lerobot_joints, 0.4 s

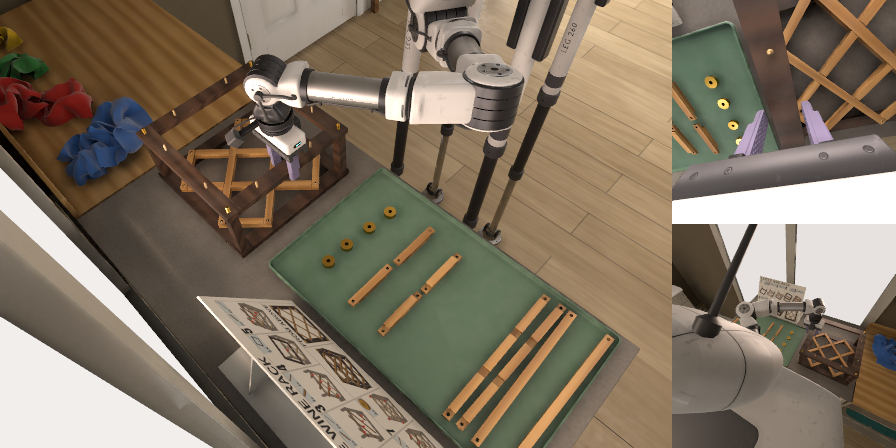R joints -56 107 85 115 73 87 -60, 672 -30 162, 0 1 -100, 0 -100 -1, 46. Torso joints 686. Base. Camera 1024 527 934, -35 -41 -84, -72 70 -4
{"j1.pos": -55.5, "j2.pos": 107.0, "j3.pos": 85.2, "j4.pos": 115.4, "j5.pos": 72.9, "j6.pos": 87.3, "j7.pos": -60.2, "grip.pos": 42, "t1.pos": 685.9, "forward.pos": 0.0, "left.pos": 0.0, "turn_left.pos": 0.0}

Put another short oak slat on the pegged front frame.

{"j1.pos": -62.8, "j2.pos": 109.2, "j3.pos": 79.4, "j4.pos": 111.8, "j5.pos": 68.7, "j6.pos": 92.6, "j7.pos": -51.3, "grip.pos": 42, "t1.pos": 685.9, "forward.pos": 0.0, "left.pos": 0.0, "turn_left.pos": 0.0}
